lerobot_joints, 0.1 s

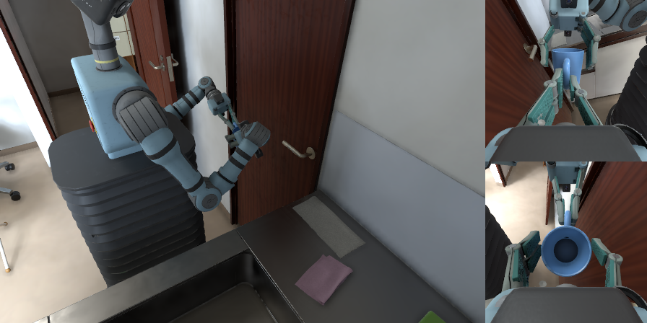R joints 18 9 115 65 -98 -63, 402 -61 105, 23 81 -54, 96 -9 27, 88. L joints 24 2 95 73 -98 -78, 411 5 107, 2 -94 -34, -96 7 -26, 10. Torso joints 332. Camera -91 -896 745, 40 67 -62, 86 -51 0
{"right_j1.pos": 18.2, "right_j2.pos": 9.5, "right_j3.pos": 115.2, "right_j4.pos": 64.8, "right_j5.pos": -98.4, "right_j6.pos": -62.5, "right_grip.pos": 73, "left_j1.pos": 23.5, "left_j2.pos": 1.7, "left_j3.pos": 95.3, "left_j4.pos": 73.3, "left_j5.pos": -98.3, "left_j6.pos": -78.2, "left_grip.pos": 8, "t1.pos": 332.1}

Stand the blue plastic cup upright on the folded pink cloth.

{"right_j1.pos": 18.2, "right_j2.pos": 9.5, "right_j3.pos": 115.4, "right_j4.pos": 64.9, "right_j5.pos": -98.5, "right_j6.pos": -62.3, "right_grip.pos": 51, "left_j1.pos": 23.5, "left_j2.pos": 1.8, "left_j3.pos": 95.3, "left_j4.pos": 73.4, "left_j5.pos": -98.2, "left_j6.pos": -78.2, "left_grip.pos": 0, "t1.pos": 332.1}
